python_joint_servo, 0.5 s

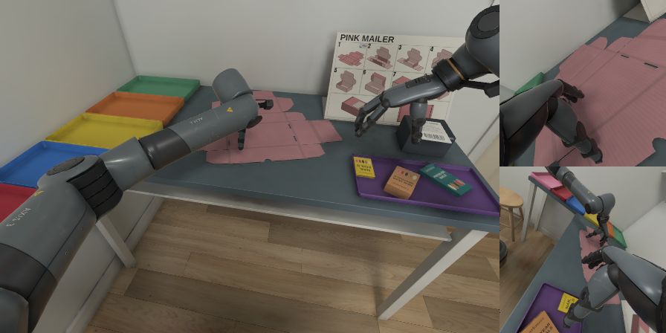R joints 69 63 -41 80 112 -85 -45, 631 -230 941, 0 0 -100, 21 98 0, 96, tips 17 -13 122, 29 106 123, 6 107 125, -18 107 121. L joints 66 36 -55 74 42 -75 58, 753 134 824, 0 0 -100, -99 -17 0, 96, tips 16 14 121, 29 -103 125, 6 -106 125, -18 -104 121. Torso joints 480. Base. Head 9 41. Camera 133 12 1243, 74 11 -66, 15 -99 0
right.servo_j([1.206, 1.107, -0.724, 1.402, 1.947, -1.488, -0.781])
right.gripper.move(0.096)
right.move_thumb(0.017, -0.013, 0.122)
right.move_index(0.029, 0.106, 0.123)
right.move_middle(0.006, 0.107, 0.125)
right.move_ring(-0.018, 0.107, 0.121)
left.servo_j([1.159, 0.636, -0.959, 1.292, 0.724, -1.302, 1.017])
left.gripper.move(0.096)
left.move_thumb(0.016, 0.014, 0.121)
left.move_index(0.029, -0.103, 0.125)
left.move_middle(0.006, -0.106, 0.125)
left.move_ring(-0.018, -0.104, 0.121)
torso.move(0.480)
base.move(0.000, 0.000, 0.000)
head.move(0.150, 0.720)

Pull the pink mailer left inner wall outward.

right.servo_j([1.207, 1.106, -0.724, 1.400, 1.946, -1.488, -0.781])
right.move_index(0.029, 0.106, 0.124)
left.servo_j([1.111, 0.812, -0.904, 1.283, 0.855, -1.192, 0.798])
left.move_thumb(0.017, 0.014, 0.122)
left.move_index(0.029, -0.107, 0.124)
left.move_middle(0.006, -0.107, 0.125)
left.move_ring(-0.018, -0.107, 0.121)
head.move(0.151, 0.720)
